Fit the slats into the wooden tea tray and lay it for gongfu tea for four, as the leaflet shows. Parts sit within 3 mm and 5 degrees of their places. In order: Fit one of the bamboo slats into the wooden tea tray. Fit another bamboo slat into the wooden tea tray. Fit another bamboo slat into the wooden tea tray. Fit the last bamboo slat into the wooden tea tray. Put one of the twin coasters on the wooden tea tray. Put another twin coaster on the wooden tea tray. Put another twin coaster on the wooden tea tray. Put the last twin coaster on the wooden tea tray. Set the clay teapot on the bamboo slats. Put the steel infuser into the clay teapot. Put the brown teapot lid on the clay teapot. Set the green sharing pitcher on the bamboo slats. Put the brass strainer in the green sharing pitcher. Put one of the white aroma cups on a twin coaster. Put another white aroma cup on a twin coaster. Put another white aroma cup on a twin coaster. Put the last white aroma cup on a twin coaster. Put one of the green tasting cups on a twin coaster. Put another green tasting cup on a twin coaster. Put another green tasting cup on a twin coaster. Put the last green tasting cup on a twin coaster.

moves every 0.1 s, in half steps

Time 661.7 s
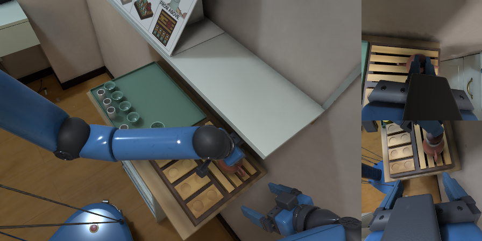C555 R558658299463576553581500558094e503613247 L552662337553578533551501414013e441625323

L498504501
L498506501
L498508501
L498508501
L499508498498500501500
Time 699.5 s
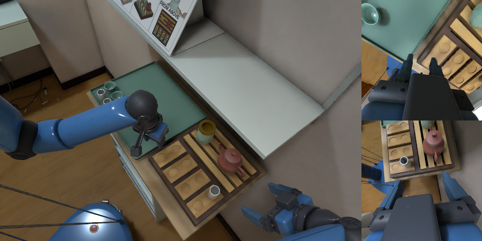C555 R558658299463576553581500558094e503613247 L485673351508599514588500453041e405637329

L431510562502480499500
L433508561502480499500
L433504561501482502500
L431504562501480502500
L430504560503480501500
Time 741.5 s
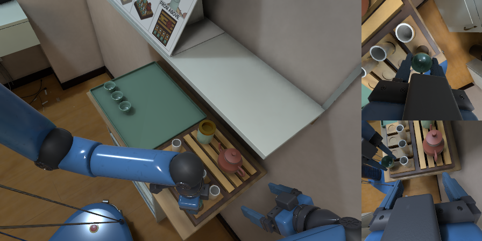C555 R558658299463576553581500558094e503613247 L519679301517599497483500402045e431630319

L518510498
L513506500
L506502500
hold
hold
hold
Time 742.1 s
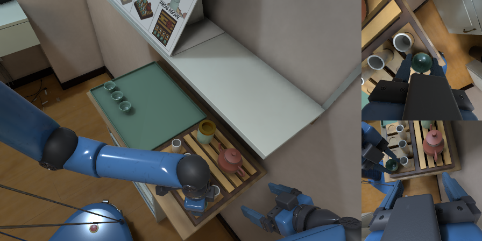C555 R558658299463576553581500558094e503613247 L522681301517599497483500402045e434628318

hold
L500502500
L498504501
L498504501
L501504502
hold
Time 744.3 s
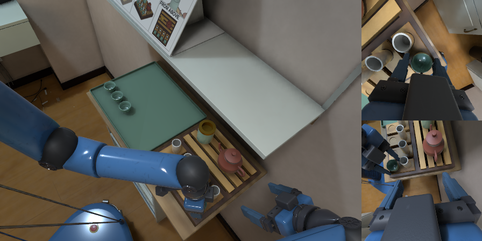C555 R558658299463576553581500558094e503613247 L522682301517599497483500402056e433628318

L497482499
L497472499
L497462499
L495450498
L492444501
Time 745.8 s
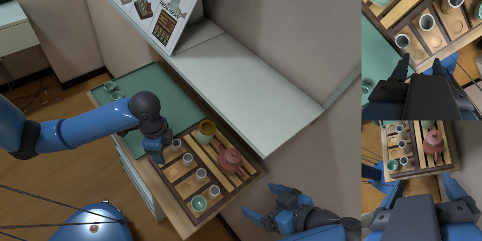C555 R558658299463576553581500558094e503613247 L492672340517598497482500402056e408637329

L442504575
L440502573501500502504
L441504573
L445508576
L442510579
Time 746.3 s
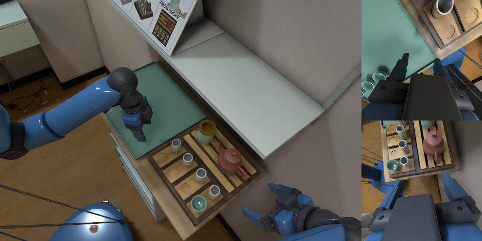C555 R558658299463576553581500558094e503613247 L476673360517599496482499402060e398638329

L440510582502500499497
L440510582
L443510583
L443508583
L446510579
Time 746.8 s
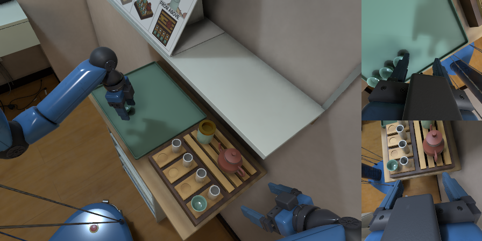C555 R558658299463576553581500558094e503613247 L460676383517598497482500402057e396638329

L460522570
L474534556
L486536543
L495532532
L496524523
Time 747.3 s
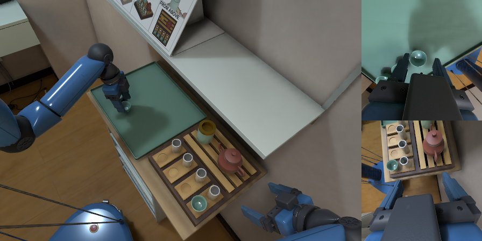C555 R558658299463576553581500558094e503613247 L454685396517598497482500402057e398638333

L497516514
L498508507
L499502503
hold
hold
L500502500
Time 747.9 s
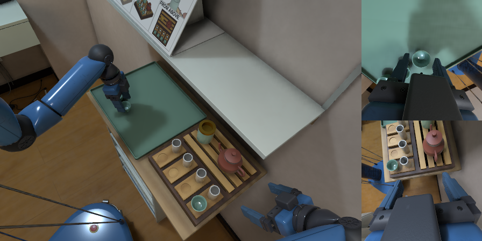C555 R558658299463576553581500558094e503613247 L454686397517599497482500402057e399638334

L500506500
L500512500
L500516500
L499518498
L501518497500498500500
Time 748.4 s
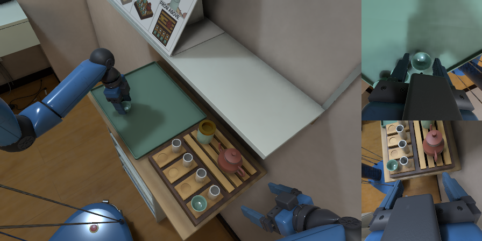C555 R558658299463576553581500558094e503613247 L454690397517599497483500402057e398638333

L502514499
L501508502
hold
L500500500
L500498500500500500497
hold
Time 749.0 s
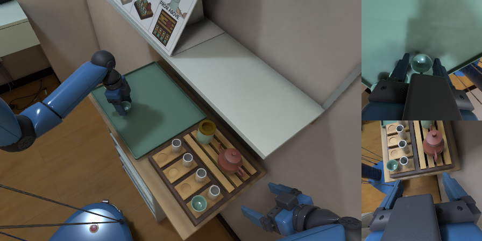C555 R558658299463576553581500558094e503613247 L454692397517599497483500401057e398638333

hold
L500500500500500500497
hold
L499500498500500500497
hold
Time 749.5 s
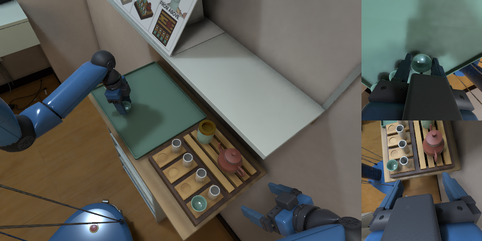C555 R558658299463576553581500558094e503613247 L454692397517599497483500401048e398638333

L500500500500500500497
hold
L500500500500500500497
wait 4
L499492498
L498482494
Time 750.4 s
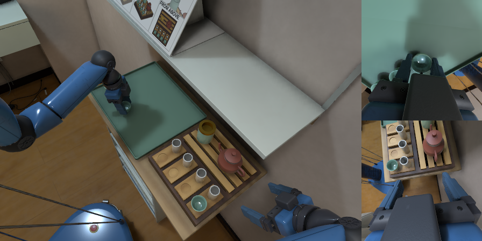C555 R558658299463576553581500558094e503613247 L454691397517599497483500401045e398638333

L495468491
L493454486
L494446477
L498448467
L517466449
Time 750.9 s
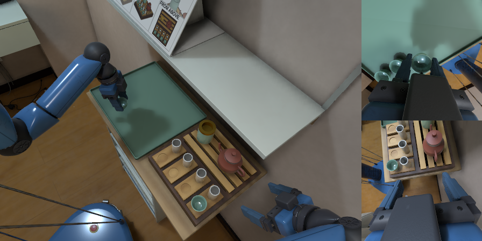C555 R558658299463576553581500558094e503613247 L453679391517599497483500401045e396638330

L540486434
L548494427
L550494428
L553496429
L555496429
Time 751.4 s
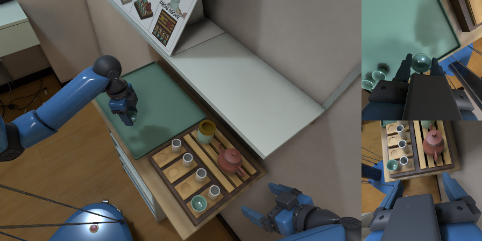C555 R558658299463576553581500558094e503613247 L466677372516599498483500401045e394638327

L553498429
L552500428
L554502427
L558502425
L556500426
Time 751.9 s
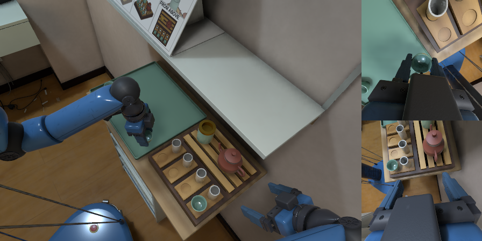C555 R558658299463576553581500558094e503613247 L481677352516599498483500401045e398638328

L552498426
L550498428
L550500428
L552502426
L550502422
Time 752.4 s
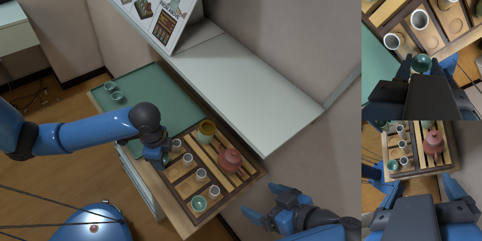C555 R558658299463576553581500558094e503613247 L495677332517599498483500401045e408637328

L549502424
L549502431
L546504447
L542506463
L533508479
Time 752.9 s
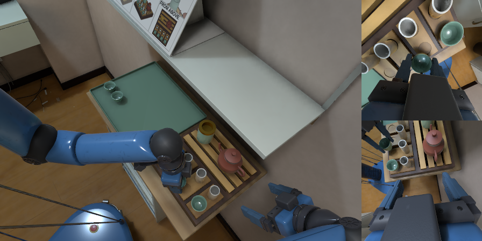C555 R558658299463576553581500558094e503613247 L508678315516599498483500401045e420634324

L526508490
L518508496
L514504497
hold
L502500499
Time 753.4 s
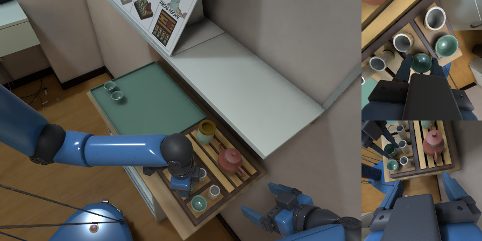C555 R558658299463576553581500558094e503613247 L513680314517599497483500401045e424633323

hold
hold
hold
L500502500
L500506500
L500506500
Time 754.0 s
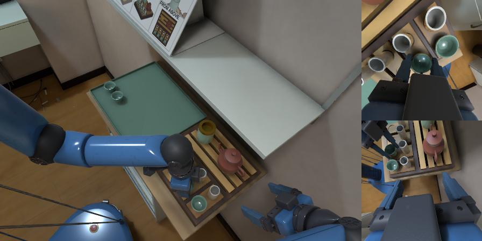C555 R558658299463576553581500558094e503613247 L513681314517599497483500401045e424633323

L500504500
L500502500
hold
hold
L500502500
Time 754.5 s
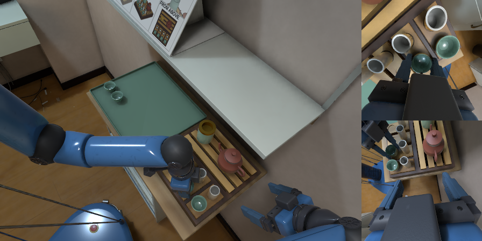C555 R558658299463576553581500558094e503613247 L513682314517599497483500401045e424633323

hold
hold
L498500501500500500511
hold
hold
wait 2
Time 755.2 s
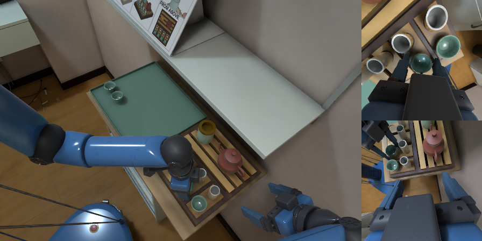C555 R558658299463576553581500558094e503613247 L513682314517599497483500401056e424633323

L500500500
hold
hold
L500492500
L500482500
L500470500
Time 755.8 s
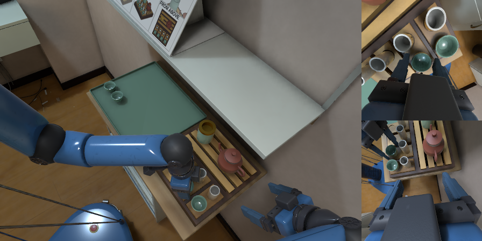C555 R558658299463576553581500558094e503613247 L513680314517599497483500401056e424633323

L498462501
L496454501
L489448506
L474464529
L458486554
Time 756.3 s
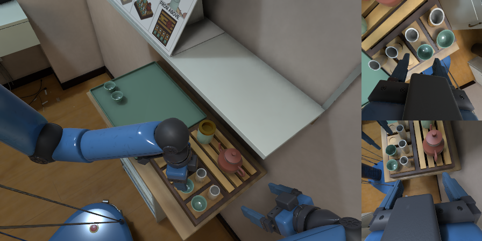C555 R558658299462576553581500558094e503613247 L509669318517599497483500401056e423633324

L448496568
L444502574
L445506576
L445508578
L444510578
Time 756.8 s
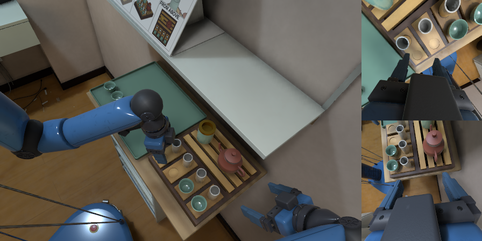C555 R558658299463576553581500558094e503613247 L494670339517598497483500401056e410637329

L441510577
L440510575
L438508576
L439508578
L440508580
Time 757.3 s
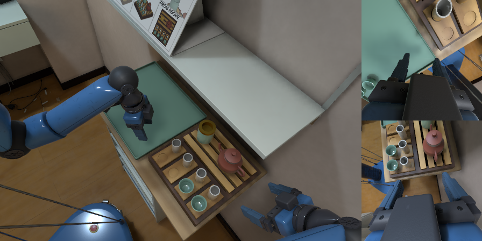C555 R558658299463576553581500558094e503613247 L477672360517598496483499401056e399638329

L442506579
L444506578
L444506578
L440506580503500501504
L440508582
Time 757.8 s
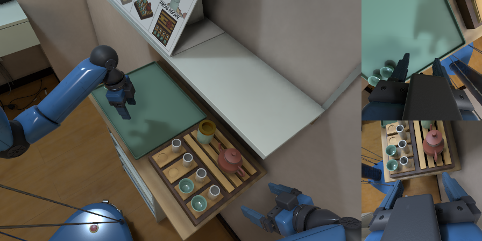C555 R558658299463576553581500558094e503613247 L461674382517598497483500401056e396638329

L440510582
L441510583500500500500
L445512582500500500504
L459522573501500502497
L473534561
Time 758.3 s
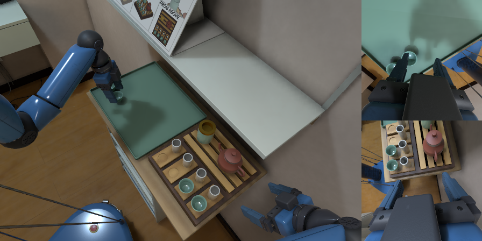C555 R558658299463576553581500558094e503613247 L447679403517598496483499402060e399637336

L485538546
L493534534503500501507
L498526522
L499516513
L498508507
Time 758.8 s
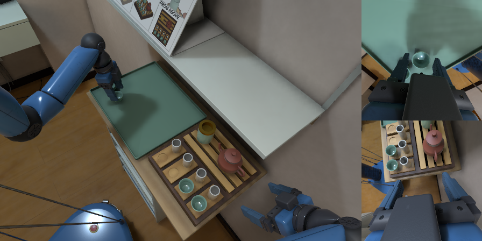C555 R558658299463576553581500558094e503613247 L445686410517599497483500402057e400637340

hold
hold
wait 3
L500502500
L497506499
L497512499
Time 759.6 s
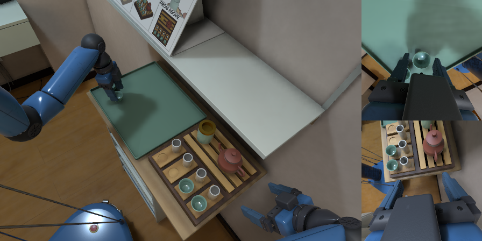C555 R558658299463576553581500558094e503613247 L445687410517599497483500402057e400637340

L499518498
L499520498
L497518499499500498500
L497514499
L497508499
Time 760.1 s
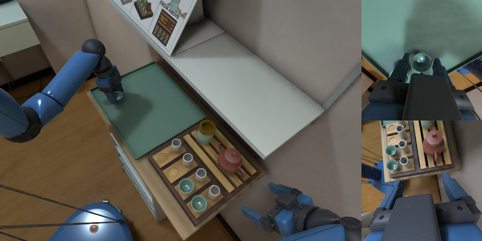C555 R558658299463576553581500558094e503613247 L445692410518598497483500402057e400637340

hold
L500500500
L500500500500500500497
hold
hold
L500498500500500500497
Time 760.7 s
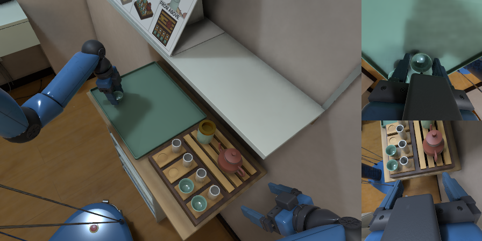C555 R558658299463576553581500558094e503613247 L444692410518598497483500402054e400637340

hold
L500500500500500500497
L500500500
L500500500500500500497
hold
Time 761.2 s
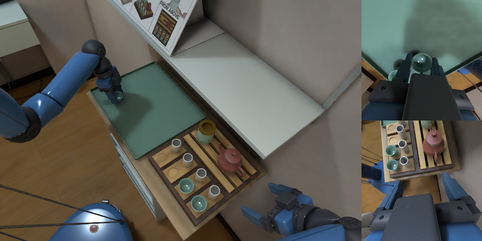C555 R558658299463576553581500558094e503613247 L445692410518598497483500402046e400637340

L500500500500500500497
hold
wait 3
L499490498
L499480496
L495466493
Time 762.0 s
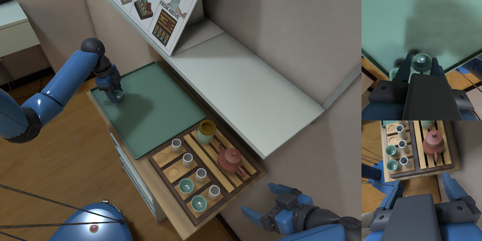C555 R558658299463576553581500558094e503613247 L444689409518598497483500402045e400637339

L494454489
L499446479
L507446468
L527466452
L545488437
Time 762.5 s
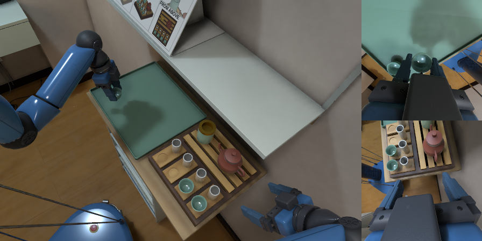C555 R558658299463576553581500558094e503613247 L448678400517598497483500401045e398638335

L550498428
L550500426
L548498429
L549498431
L548498427
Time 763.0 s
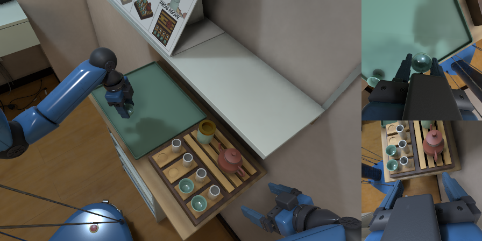C555 R558658299463576553581500558094e503613247 L462677380517598497483500401045e396638329

L549498424
L553500425
L553500425
L552496426
L550496426
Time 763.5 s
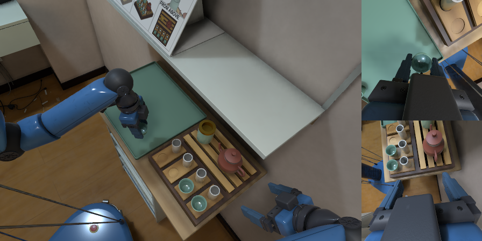C555 R558658299463576553581500558094e503613247 L476677360517598497483500401045e395638327

L550498426
L550498426
L549498424
L550500426
L550498428
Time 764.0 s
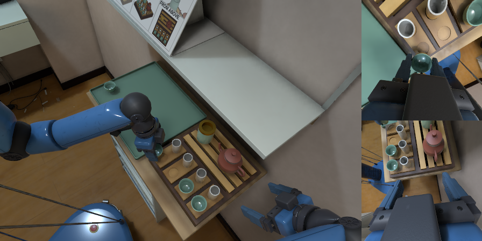C555 R558658299463576553581500558094e503613247 L488677341517598497483500401045e401638328

L549498431
L545504443
L542508459
L536510476
L527512488
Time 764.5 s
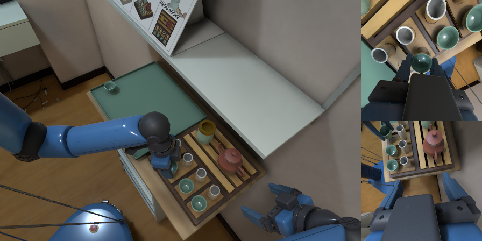C555 R558658299463576553581500558094e503613247 L501679327517598497483500401045e411636327

L519510493
L512508498
L506504500
hold
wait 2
L500502500
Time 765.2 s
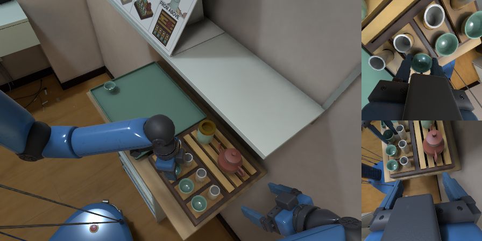C555 R558658299463576553581500558094e503613247 L503680327518598497483500402045e414636327

L500506500
L498508501
L498506501
L498504501
hold
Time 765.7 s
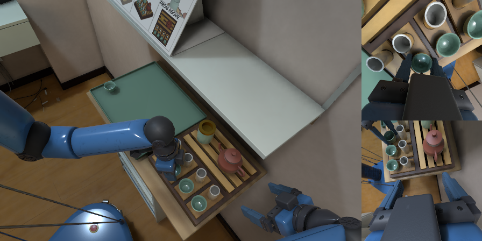C555 R558658299463576553581500558094e503613247 L503682327518598497483500402045e413636327

hold
hold
hold
L502500499
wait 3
L500500500500500500511
hold
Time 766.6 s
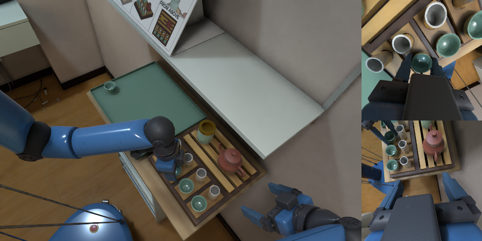C555 R558658299463576553581500558094e503613247 L503682327518598497483500402045e414636327

hold
hold
hold
hold
L498490501
L498482501
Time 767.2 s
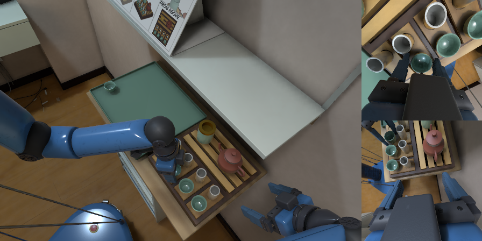C555 R558658299463576553581500558094e503613247 L503682327517598497483500402056e414636327

L499474503
L499464503
L496454501
L489452504
L472466527
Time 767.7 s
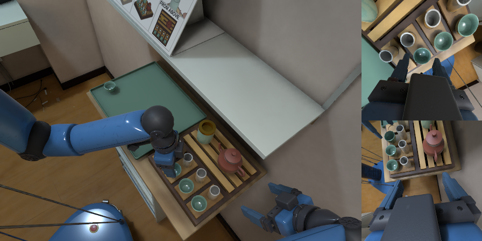C555 R558658299463576553581500558094e503613247 L502671328518598497483500402056e415636327

L455486553
L448500572
L446508579
L444510580
L444508578
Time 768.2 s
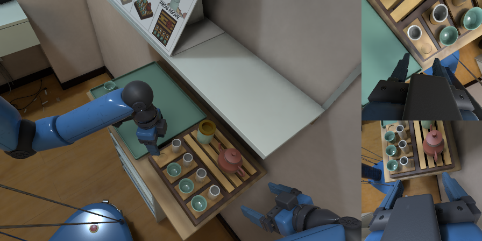C555 R558658299463576553581500558094e503613247 L488671347518598496483499402056e404637329

L443508576
L445508576
L445508576
L444508578
L445510578
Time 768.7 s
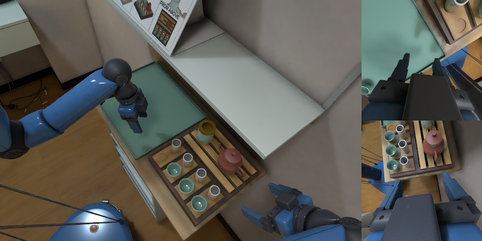C555 R558658299463576553581500558094e503613247 L472673368518598496483499402056e397638329

L445512578
L444512580
L447510581
L448508579
L445506578503500501504
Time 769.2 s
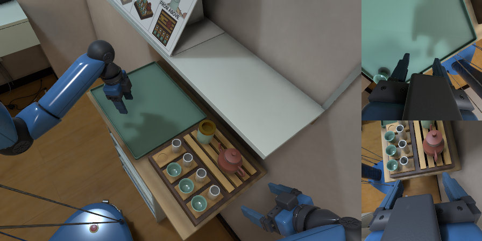C555 R558658299463576553581500558094e503613247 L457676389518598496483499402056e398638332

L442506579
L440508580
L438508580501500502500
L440510582501500502497
L452518573
